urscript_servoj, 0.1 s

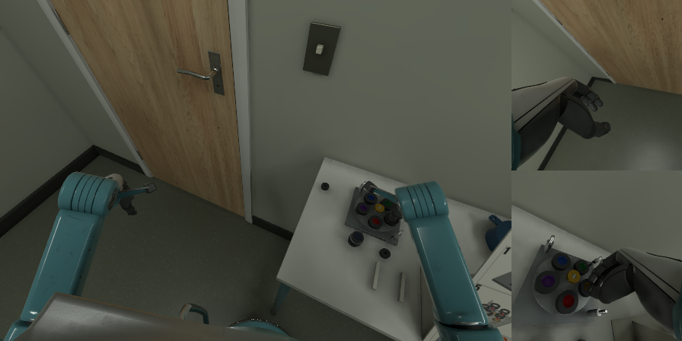R joints 14 16 -14 104 -14 -89 56, 471 -303 56, 0 0 -100, 72 -69 0, 5, tips 16 37 123, 23 58 124, 6 57 124. L joints -7 16 9 128 -7 -91 43, 359 389 90, 0 0 -100, -69 -72 0, 34, tips 15 -22 124, 24 -71 125, 7 -71 125. Torso joints 370. Base. Head 10 52. Camera 121 13 620, 60 11 -79, 18 -98 0
servoj([0.2437, 0.2733, -0.2374, 1.8184, -0.2368, -1.5609, 0.9762]) # right
rq_move(241) # right
set_thumb([0.016, 0.037, 0.123]) # right
set_index([0.023, 0.058, 0.124]) # right
set_middle([0.006, 0.057, 0.124]) # right
servoj([-0.1307, 0.2851, 0.1646, 2.2408, -0.1239, -1.5893, 0.7420]) # left
rq_move(165) # left
set_thumb([0.015, -0.022, 0.124]) # left
set_index([0.024, -0.071, 0.125]) # left
set_middle([0.007, -0.071, 0.125]) # left
set_torso([0.370])
set_base([0.000, 0.000, 0.0000])
set_head([0.1806, 0.9093])

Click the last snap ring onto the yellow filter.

servoj([0.2411, 0.2723, -0.2382, 1.8106, -0.2388, -1.5514, 0.9796]) # right
rq_move(255) # right
set_thumb([0.016, 0.043, 0.121]) # right
set_index([0.023, 0.055, 0.124]) # right
set_middle([0.006, 0.055, 0.123]) # right
rq_move(164) # left
set_thumb([0.015, -0.023, 0.124]) # left
set_index([0.023, -0.071, 0.125]) # left
set_middle([0.007, -0.072, 0.125]) # left
set_base([0.000, 0.000, -0.0001])
